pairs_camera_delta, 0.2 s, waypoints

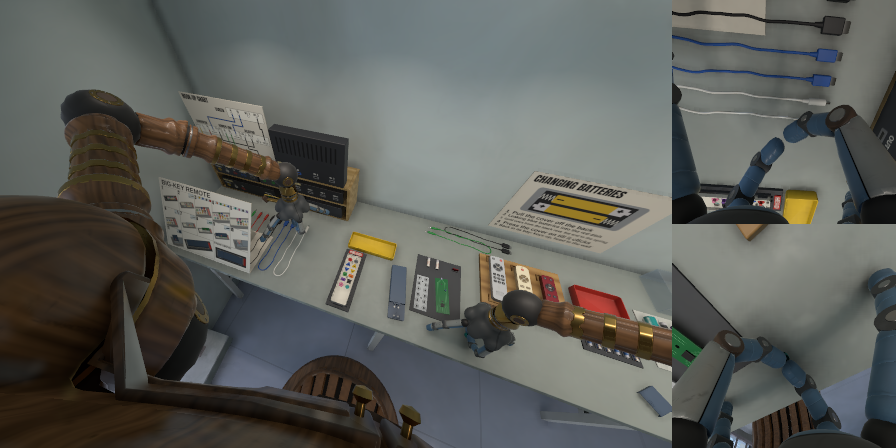R 448 375 758, 0 62 78, -18 77 -61, 1, tips 0 -11 162, 127 0 171, 0 10 162, -127 0 171. L -167 15 956, 0 62 78, -50 -68 54, 7, tips 0 13 163, 146 0 158, 0 -13 163, -146 0 158. Base. Head 20 52. Camera 839, 0 -62 -79

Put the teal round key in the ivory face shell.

R: position x=+0 y=-3 z=-4 grip=-1 thumb thumb_x=+0 thumb_y=+3 thumb_z=-2 index index_x=-5 index_y=+0 index_z=+3 middle middle_x=+0 middle_y=-4 middle_z=-3 ring ring_x=+7 ring_y=+0 ring_z=+3 | L: position x=+0 y=+0 z=+0 grip=+1 thumb thumb_x=+0 thumb_y=+0 thumb_z=+0 index index_x=+0 index_y=+0 index_z=+0 middle middle_x=+0 middle_y=+0 middle_z=+0 ring ring_x=+1 ring_y=+0 ring_z=+1 | base forward=+0 left=+0 turn_left=+0.0 | head pan=-0.1 tilt=+0.0
